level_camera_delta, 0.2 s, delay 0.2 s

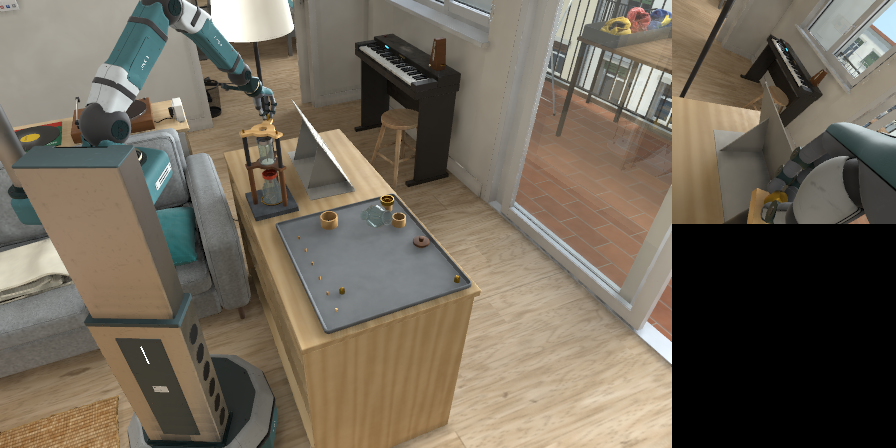R -285 740 1613, 3 100 4, 50 -5 87, 7, tips 16 36 124, 22 58 125, 4 59 125. Base. Camera 1094, -2 62 79, 100 4 0

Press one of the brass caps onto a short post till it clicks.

R500504500500500500493t502519493i498487495m501493497 B500500500
